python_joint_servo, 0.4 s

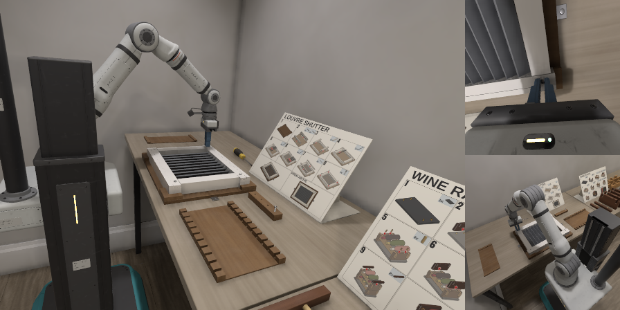R joints 79 31 98 0 50 -164, 166 -539 70, 0 0 -100, 100 -8 0, 8. Torso joints 429. Base. Camera -984 -59 445, 83 -45 -32, -45 -89 9
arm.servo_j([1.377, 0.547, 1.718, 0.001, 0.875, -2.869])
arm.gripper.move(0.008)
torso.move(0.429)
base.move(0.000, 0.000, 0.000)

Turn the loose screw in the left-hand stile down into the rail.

arm.servo_j([1.377, 0.547, 1.718, 0.002, 0.875, -2.650])
arm.gripper.move(0.000)
